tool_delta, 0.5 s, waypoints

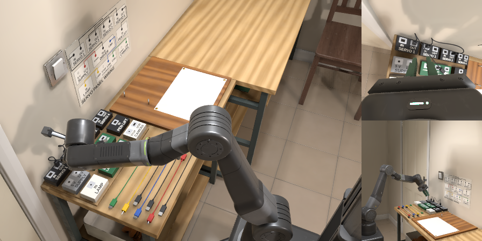R -349 931 735, -37 85 37, 13 -34 93, 24. Base. Camera 1045, 0 72 69, 100 -1 0

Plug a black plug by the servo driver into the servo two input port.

R480535499491464444509 B500500500
